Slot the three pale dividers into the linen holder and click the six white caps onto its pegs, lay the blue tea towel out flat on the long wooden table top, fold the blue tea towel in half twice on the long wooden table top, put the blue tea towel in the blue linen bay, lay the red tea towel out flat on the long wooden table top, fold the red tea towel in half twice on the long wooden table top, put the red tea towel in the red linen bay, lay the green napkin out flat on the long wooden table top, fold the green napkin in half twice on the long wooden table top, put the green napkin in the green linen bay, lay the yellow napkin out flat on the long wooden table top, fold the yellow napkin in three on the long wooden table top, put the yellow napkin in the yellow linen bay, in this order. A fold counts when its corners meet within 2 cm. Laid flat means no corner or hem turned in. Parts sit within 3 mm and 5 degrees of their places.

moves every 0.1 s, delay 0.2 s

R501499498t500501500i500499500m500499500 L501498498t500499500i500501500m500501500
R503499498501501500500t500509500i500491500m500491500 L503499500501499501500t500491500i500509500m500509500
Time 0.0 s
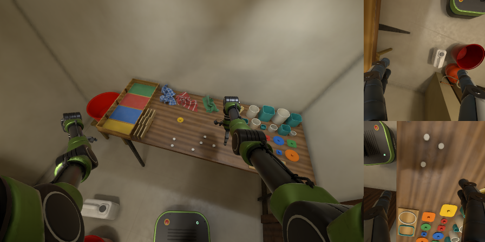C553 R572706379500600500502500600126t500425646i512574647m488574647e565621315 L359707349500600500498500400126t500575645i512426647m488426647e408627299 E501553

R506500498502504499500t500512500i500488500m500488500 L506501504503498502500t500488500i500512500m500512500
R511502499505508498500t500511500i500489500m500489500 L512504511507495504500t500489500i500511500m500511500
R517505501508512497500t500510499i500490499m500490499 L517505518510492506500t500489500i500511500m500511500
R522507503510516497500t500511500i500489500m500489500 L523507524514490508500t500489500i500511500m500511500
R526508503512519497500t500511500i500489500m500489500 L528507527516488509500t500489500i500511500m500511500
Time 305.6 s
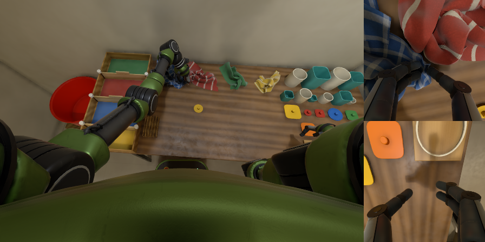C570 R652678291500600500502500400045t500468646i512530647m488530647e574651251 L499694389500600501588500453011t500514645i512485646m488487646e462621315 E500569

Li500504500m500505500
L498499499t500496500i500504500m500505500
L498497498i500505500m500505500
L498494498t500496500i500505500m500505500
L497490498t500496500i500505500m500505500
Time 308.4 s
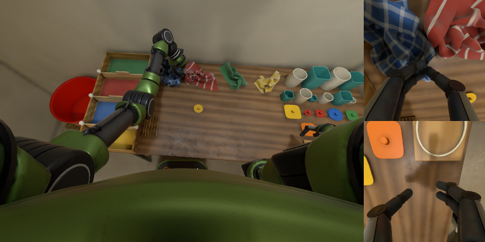C570 R652677291500600500502500400045t500468646i512530647m488530647e574651251 L494679391500600500595500467000t500509647i512494647m488496648e458625312 E500569

L489487504500490500500
L491490503500492500500
hold
hold
hold
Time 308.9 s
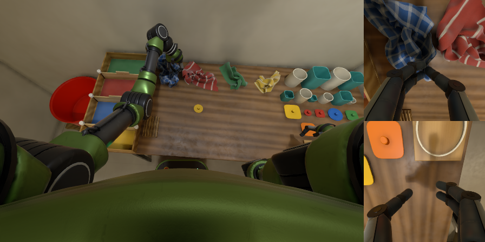C570 R652677291500600500502500400045t500468646i512530647m488530647e574651251 L489674393500600500598500482000t500509647i512494647m488496648e456626311 E500569

hold
L499498499
R499496499 L499496499
R499492499e500494501 L499492499e500493501
R500485499e500487501 L499486499e500486501
R499479499e500479500 L499479499e500478501
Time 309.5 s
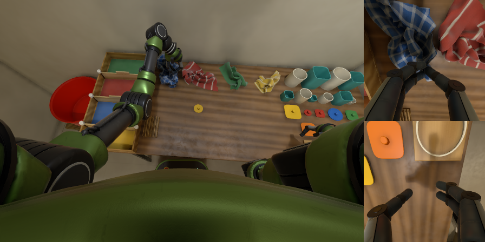C570 R652677291500600500502500400045t500468646i512530647m488530647e574651251 L489673394500600500599500484000t500509647i512494647m488496648e456626311 E500569

R499473499e500474501 L499472499e500473501
R499467499e501471501 L499466499e500470501
R499464499e502470501 L499464499e500469502
R499465499e502470501 L499466499e500469501
R499468499e501471501 L499468499e500470501
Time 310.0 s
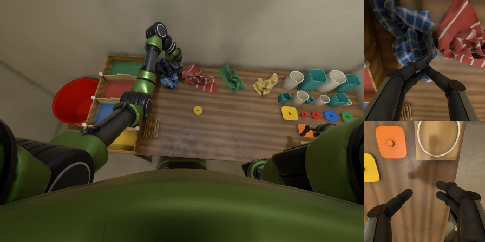C569 R652679291500600500502500400045t500468646i512530647m488530647e575654252 L490674395500600500599500484000t500509647i512494647m488496648e457628313 E500569

R499471499e500471500 L499471499e500471501
R499471499e500471500 L499471499e500471501
R499470499e500471501 L499470499e500470501
R499470499e500471500 L499471499e500470501
R499470499e500471501 L499470499e500470501
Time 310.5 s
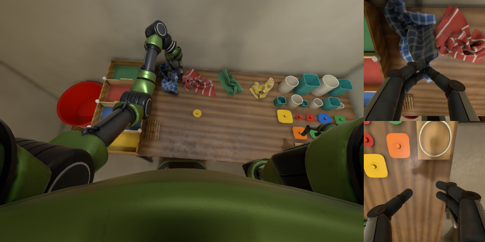C569 R651673290500600500501500400045t500468646i512530647m488530647e573649252 L489669396500600500599500483000t500509647i512494647m488496648e455623314 E500569

R499471499e500471500 L499471499e500470501
R499470499e500471501 L499470499e500470501
R499471499e500471500 L499471498e500470501
R499471499e500471500 L499471498e500470501
R499471499e500471500 L499471498e500470501
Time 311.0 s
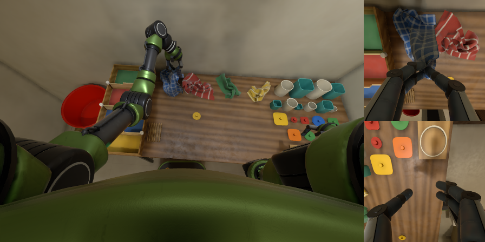C569 R652673292500600500502500400045t500468646i512530647m488530647e574649253 L489669396500600500599500484000t500509646i512494647m488496648e456623314 E500569

R499471499e500471500 L499471499e500470501
R499470499e500471500 L499470499e500470501
R499470499e500471500 L499470499e500470501
R499470499e500471500 L499470499e500470501
R499471499e500471500 L499471499e500470501
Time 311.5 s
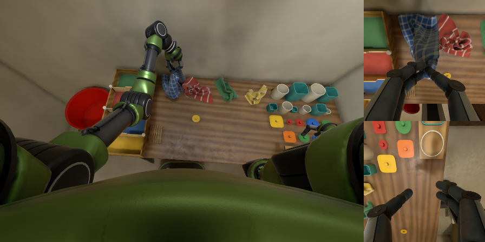C568 R653673296500600500503500400045t500468646i512530647m488530647e576648256 L489668398500600500599500485000t500509646i512494647m488496648e457623316 E500569

R499472499e499471500 L499472499e500470501
R499475499e498471500 L499475499e500470500
R499480499e498476500 L499480499e500475500
R499487499
hold
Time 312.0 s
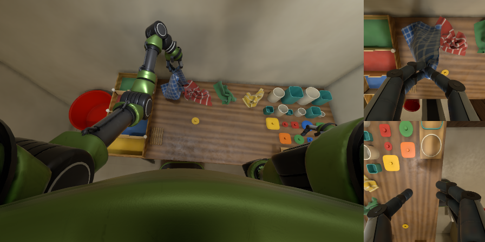C569 R651674293500600500502500400045t500468646i512530647m488530647e574650253 L488670396500600500599500484000t500509646i512494647m488496648e455624314 E500569

hold
hold
hold
L499498498
hold
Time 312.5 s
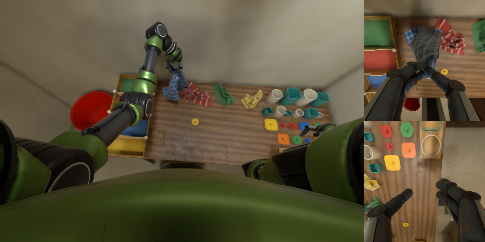C569 R654676294500600500502500400045t500468646i512530647m488530647e576651254 L491672397500600500599500485000t500509646i512494647m488496648e458625314 E500569

hold
hold
hold
hold
hold
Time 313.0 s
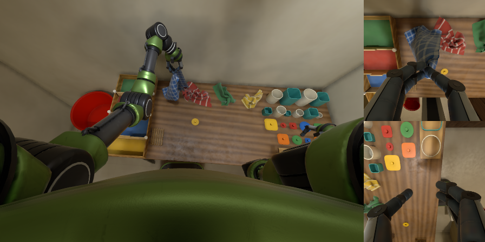C569 R654676294500600500502500400045t500468646i512530647m488530647e576651254 L491672397500600500599500485000t500509646i512494647m488496648e458625314 E500569

hold
hold
hold
hold
hold
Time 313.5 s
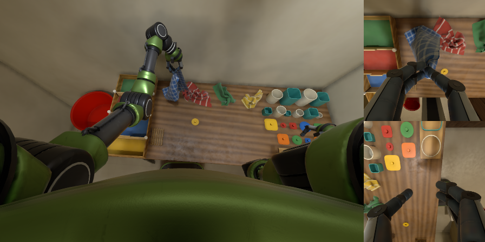C569 R654676294500600500502500400045t500468646i512530647m488530647e576651254 L491672397500600500599500485000t500509646i512494647m488496648e458625314 E500569

hold
hold
hold
hold
hold
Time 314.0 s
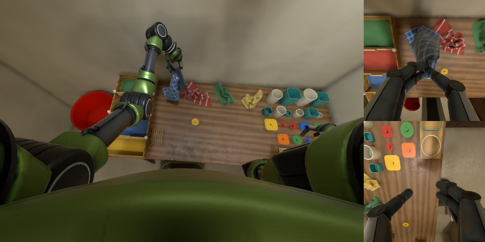C569 R654676294500600500502500400045t500468646i512530647m488530647e576651254 L491672397500600500599500485000t500509646i512494647m488496648e458625314 E500569

hold
hold
hold
R496498500t500498500i500502500m500502500 L498497498500498500500
R493498502t500492500i500508500m500508500 L498495498500497500500
R488497505t500493500 L498493497500494500500
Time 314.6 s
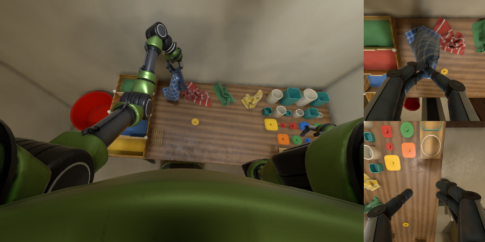C569 R654676294500600500502500400045t500468646i512530647m488530647e576651254 L491672397500600500599500485000t500509646i512494647m488496648e458625314 E500569

R483497508500499499500 L497491496500492500500
R478496512500498499500 L497487495500488500500
R473496516 L496484495500486499500
R468496519500498500500 L496482494500484499500
R465496521500498500500 L496480493500483499500
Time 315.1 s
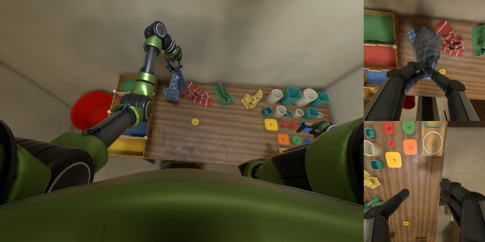C569 R649675297500600500503500400059t500461646i512538647m488538647e573651254 L490669396500600500600500495000t500509646i512494647m488496648e457627313 E500569

R463497522500497500500 L496479493500482500500
R462496521 L496479493500481500500
R462496521500497501500 L496479494500481500500
R462495520 L496479494500481500500
R463496520501497501500 L496479493500482500500
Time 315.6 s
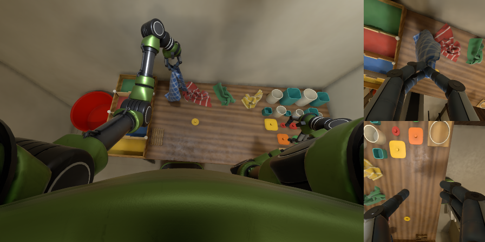C569 R636674306501600499506499400059t500461646i512538647m488538647e566652253 L489661394500600500598500518000t500509646i512494647m488496648e457630309 E500569

R465496520 L495479490500482500500
R469497517501498500500 L494477487500482500500
R474497515500498500500 L493475484500481500500
R480498511 L493474479500481500500
R486498508 L492472476500481500500
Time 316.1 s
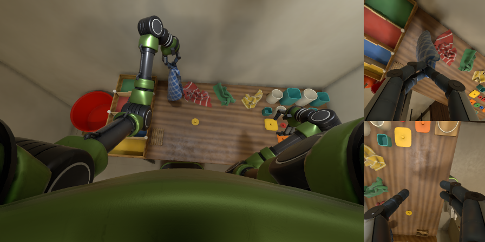C569 R623673313500600499510499400059t500461646i512538647m488538647e560653251 L487653391500600500591500541000t500509646i512494647m488496648e457632306 E500569

R491498504 L491471474500482500500
L490471472500482500500
L489471472500482500500
L489472472500482500500
L490475474500484500500
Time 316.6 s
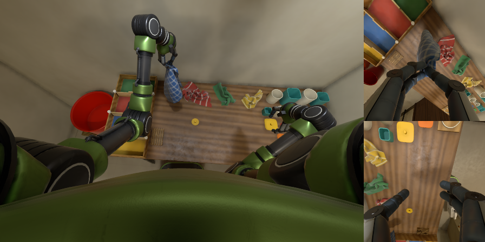C569 R618673316500600499511499401059t500461646i512538647m488538647e558653250 L484643382500600501578499563000t500508646i512494647m488496648e457636301 E500569

L492478478500487500500
L494483483499490500500
L496487487499493500500
L497492492
hold
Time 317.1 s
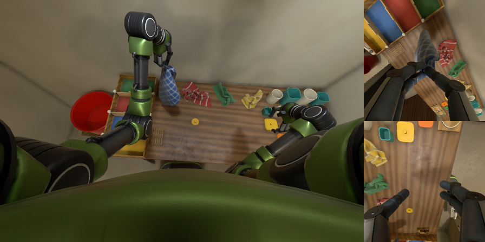C569 R618673316500600499511499401059t500461646i512538647m488538647e558653250 L481634374501600501565499576000t500508646i512494647m488496648e457638299 E500569

hold
hold
hold
hold
hold
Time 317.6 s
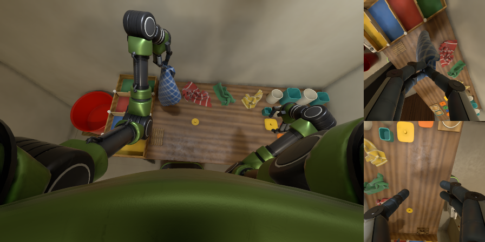C569 R618673316500600499511499401059t500461646i512538647m488538647e558653250 L481633372501600500563499578000t500508646i512494647m488496648e457638299 E500569

hold
hold
hold
hold
hold
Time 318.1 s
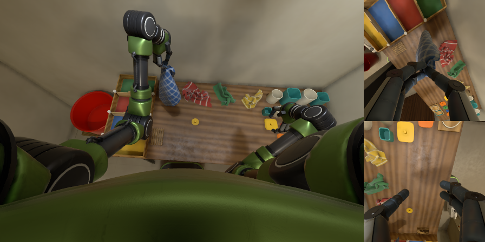C569 R618673316500600499511499401059t500461646i512538647m488538647e558653250 L481633372500600500563499578000t500508646i512494647m488496648e457638299 E500569

hold
hold
hold
hold
hold
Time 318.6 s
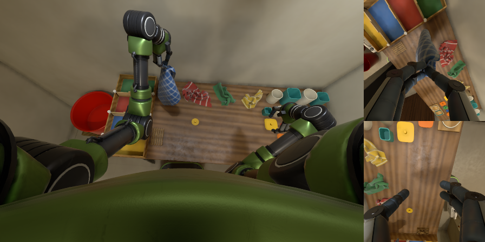C569 R618673316500600499511499401059t500461646i512538647m488538647e558653250 L481633372500600500563499578000t500508646i512494647m488496648e457638299 E500569

hold
hold
hold
hold
hold
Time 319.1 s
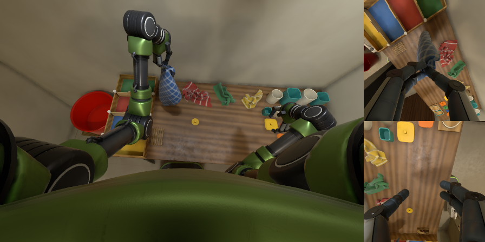C569 R618673316500600499511499401059t500461646i512538647m488538647e558653250 L481633372500600500563499578000t500508646i512494647m488496648e457638299 E500569

hold
hold
hold
hold
hold
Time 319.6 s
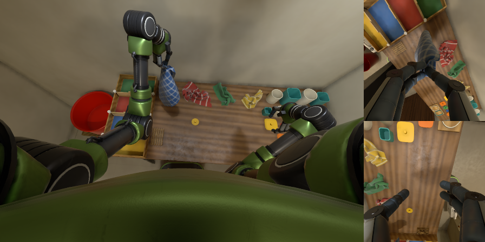C569 R618673316500600499511499401059t500461646i512538647m488538647e558653250 L481633372500600500563499578000t500508646i512494647m488496648e457638299 E500569

hold
hold
hold
hold
hold
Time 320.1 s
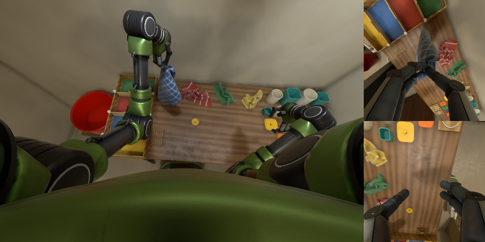C569 R618673316500600499511499401059t500461646i512538647m488538647e558653250 L481633372500600500563499578000t500508646i512494647m488496648e457638299 E500569

hold
hold
hold
hold
hold
